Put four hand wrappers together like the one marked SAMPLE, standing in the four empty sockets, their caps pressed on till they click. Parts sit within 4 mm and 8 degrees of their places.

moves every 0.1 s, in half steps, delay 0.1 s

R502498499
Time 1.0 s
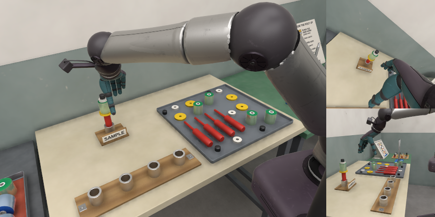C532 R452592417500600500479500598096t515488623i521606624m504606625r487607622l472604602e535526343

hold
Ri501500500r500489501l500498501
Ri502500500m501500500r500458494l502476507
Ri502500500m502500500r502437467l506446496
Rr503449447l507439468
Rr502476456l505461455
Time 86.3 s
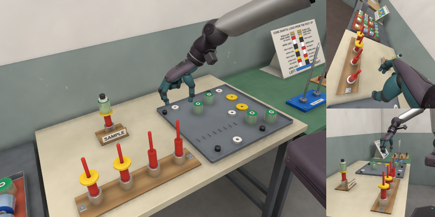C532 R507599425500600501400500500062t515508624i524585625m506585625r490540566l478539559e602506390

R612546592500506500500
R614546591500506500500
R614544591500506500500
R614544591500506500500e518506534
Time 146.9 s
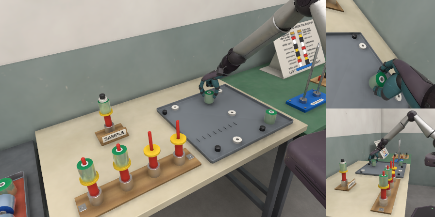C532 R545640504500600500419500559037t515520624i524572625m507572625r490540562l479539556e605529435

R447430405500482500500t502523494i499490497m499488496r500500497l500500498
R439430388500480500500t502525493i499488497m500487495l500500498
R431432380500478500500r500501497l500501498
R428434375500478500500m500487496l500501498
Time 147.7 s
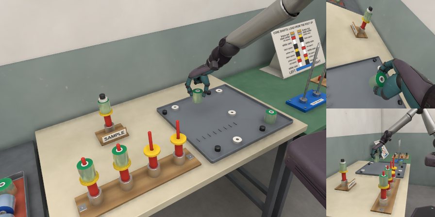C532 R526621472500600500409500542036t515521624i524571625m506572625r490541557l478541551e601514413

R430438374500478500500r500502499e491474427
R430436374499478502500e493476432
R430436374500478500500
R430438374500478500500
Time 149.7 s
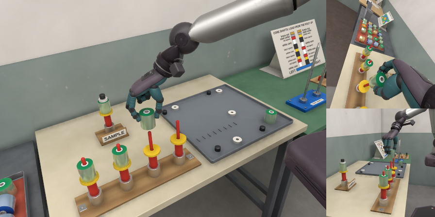C532 R482593395500600500400500497036t515521624i524571625m506572625r490543556l478542551e591509384

R502504499
hold
hold
hold
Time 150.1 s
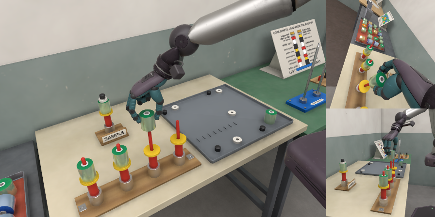C532 R482594395500600500400500497036t515521624i524571625m506572625r490543556l478542551e590509385

hold
R502506499
R502514499498500499500
R504520499
R504520499
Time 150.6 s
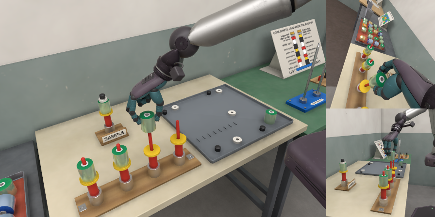C532 R482596395500600500400500497036t515521624i524571625m506572625r490543556l478542551e590509385

R503516497
R503512497
R502510499
R502508499
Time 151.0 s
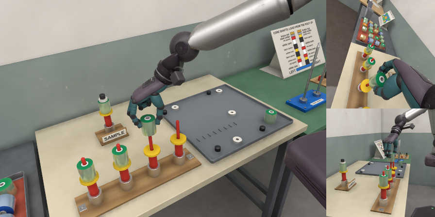C532 R482598395500600499400500497036t515521624i524571625m506572625r490543556l478542551e589510385

hold
hold
hold
hold
R502516501
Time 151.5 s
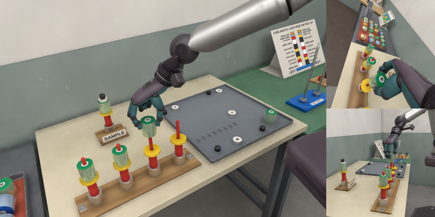C532 R482599395500600499400500497036t515521624i524571625m506572625r490543556l478542551e588510386

R502534501
R502560501
R501572502
R501572502
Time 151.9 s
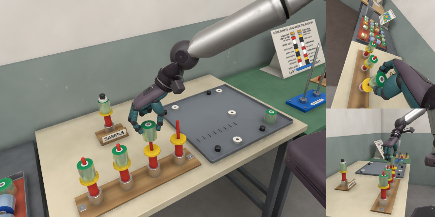C532 R482605395500600499400500497036t515521624i524571625m506572625r490543556l478542551e587511386

R504560501
R502544499
R505528497
hold
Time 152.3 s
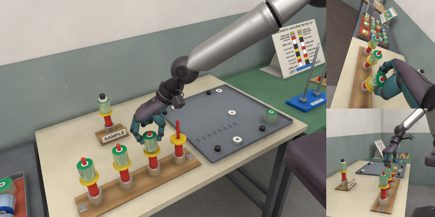C532 R482614395500600499400500497036t515521624i524571625m506572625r490543556l478542551e583514389

hold
R502500499
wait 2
Rt501513497i499494499m500493498
R502498501500502500500t500499500i500499500m500499500
R502496499t500498500i500502500m500502500
R502492499t500497500i500504500m500504500
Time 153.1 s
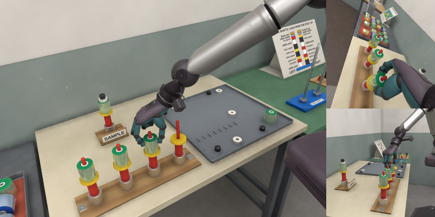C532 R482616395500600499400500497037t515520624i524572625m506572625r490543556l478542551e582514389

R503484497t500493500i500510500m500509500r500499502l500499501
R503470497t500493500m500508500r500496503l500499504
R506446500t500495500i499505500m500505500r500499505l500499503e520486479
R512422503500498500500t500499500m500501500r500499503l501499505e533478478
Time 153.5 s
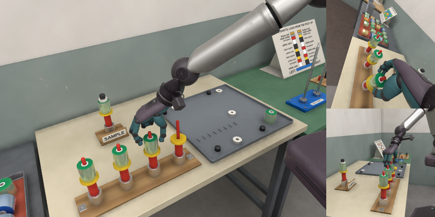C532 R482614395500600499400500498052t515513624i525580625m506580626r490542557l478541552e583514388

R524398511r500501505e551470479
R540386519l500500503e568466485
R565394534502498501500r500501503l500500502
R591416547r500500502
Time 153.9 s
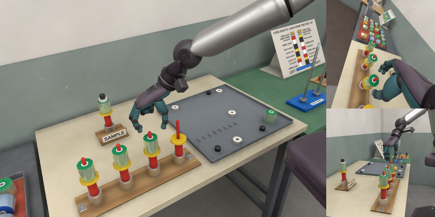C532 R484601396500600499400500497054t515512624i524581625m506582626r490541563l478540557e590510385

R613452557500496500500
R626484563l501500501
R633510567r500499501
R635526567501498498500
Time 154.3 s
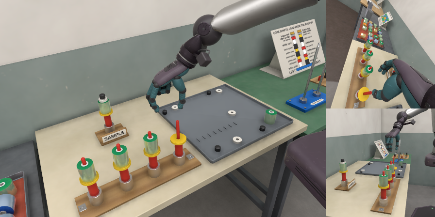C532 R499591404500600500400500496054t515512624i524581625m506582626r490541565l478540559e605504385

R633536569501498498500l500499500
R631542568501496498500
R627544567
R627542565500496500500
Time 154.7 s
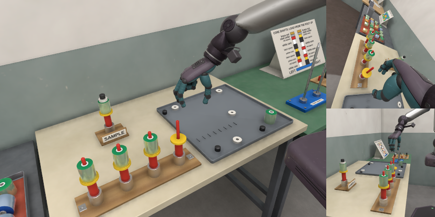C532 R520596415500600500400500494054t515512624i524581625m506582626r490540566l479539559e615502383

R627540565
R628540563
R627538565500498500500
R625540567
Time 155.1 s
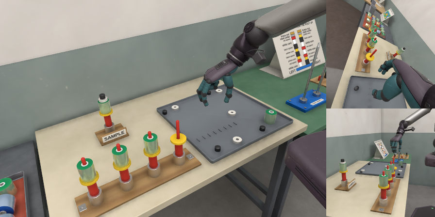C532 R539602426500600500400500493054t515512624i524581625m506582626r490540566l479539559e620502382

R627542567500496500500
R627544565
R631544566
R633542567
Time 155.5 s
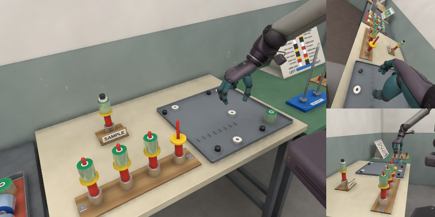C532 R558609436500600499400500491054t515512624i524581625m506582626r490540566l479539559e621502384

R635544567501498498500e491510556
R633548567
R629552566502496499500
R624554562
